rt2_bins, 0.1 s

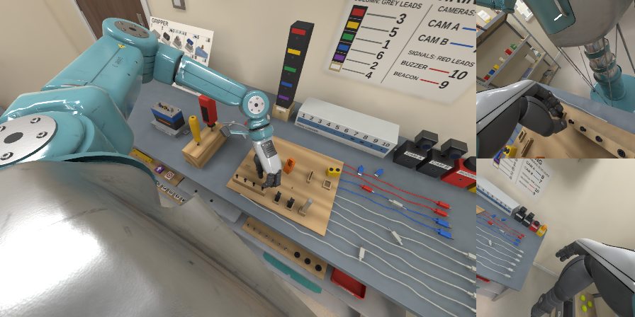R 370 -449 405, 0 0 -100, 100 0 0, 96, tips 15 -12 123, 21 106 124, 4 106 125. L 358 202 95, -1 0 -100, 23 97 0, 15, tips 15 -32 124, 24 -62 125, 6 -62 125. Base. Head 45 52. Camera 98 53 570, 43 43 -79, 71 -71 0

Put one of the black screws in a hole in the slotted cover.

0 128 128 128 128 128 128 0 128 128 128 128 128 128 128 128 128 128 128 126 129 127 125 215 128 128 128 128 128 128 128 128 128 128 128 128 128 128
